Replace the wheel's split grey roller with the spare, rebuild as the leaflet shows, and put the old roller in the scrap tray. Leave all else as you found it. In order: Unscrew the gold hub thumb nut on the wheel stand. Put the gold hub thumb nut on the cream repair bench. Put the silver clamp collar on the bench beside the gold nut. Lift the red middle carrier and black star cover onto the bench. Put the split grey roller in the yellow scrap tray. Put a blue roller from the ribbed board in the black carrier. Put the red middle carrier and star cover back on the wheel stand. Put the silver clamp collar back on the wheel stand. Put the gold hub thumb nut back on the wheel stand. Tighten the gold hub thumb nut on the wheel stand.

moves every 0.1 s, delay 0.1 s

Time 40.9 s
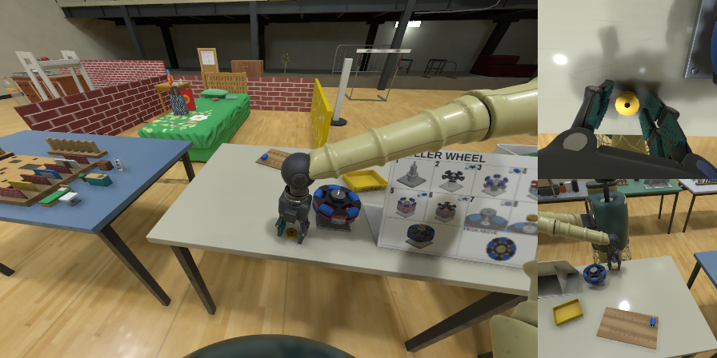C537 R520619337500600500592500461054e630515320

R505461503500512500500e510486480
R509454505500517500504e513485475
R513452506500519500500e514485472
R518454507499519500500
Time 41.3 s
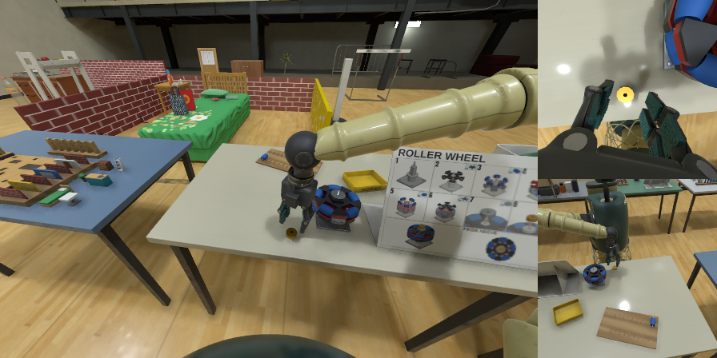C537 R522604339500600500584500446056e634510312

R526460511499519500500
R534469516500519499500
R540479520500518499500e525507475
R542487522500518499500e526512478
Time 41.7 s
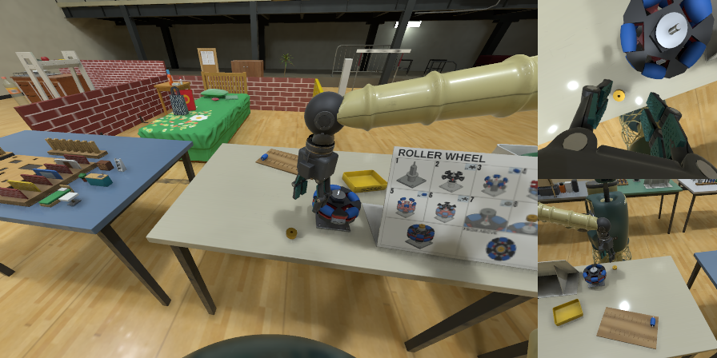C537 R533587343500600500565500424058e643506299

R544495523500519500500e523514481
R541503521500518499500e520513485
R533513517500515499500
R522520512500512499500
